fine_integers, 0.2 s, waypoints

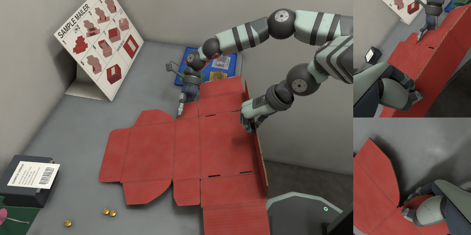R 622 -101 813, 5 99 -9, 0 -9 -100, 0, tips 13 33 103, 18 48 104, 4 44 104, -10 43 102. L 402 -4 932, -15 -5 -99, -99 1 15, 0, tips 13 -31 103, 18 -41 105, 4 -40 104, -10 -38 102. Base. Camera 508 538 1504, 13 -67 -73, -98 -21 2
62192,-10093,81266,-16581,417,-428,45,1322,3326,10293,1757,4834,10426,353,4426,10449,-1045,4333,10215,40175,-375,93177,21087,-21284,-1117,0,1284,-3059,10321,1756,-4066,10502,431,-3959,10370,-1022,-3779,10220,0,0,0

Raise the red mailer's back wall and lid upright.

62190,-10090,81265,-16578,418,-426,0,1425,4582,9797,1756,4192,10154,356,4050,10260,-1045,4363,10217,40167,-367,93191,21055,-21306,-1113,0,1277,-5762,8919,1456,-1569,8999,378,-3514,10118,-1060,-3650,10110,-9,3,-1
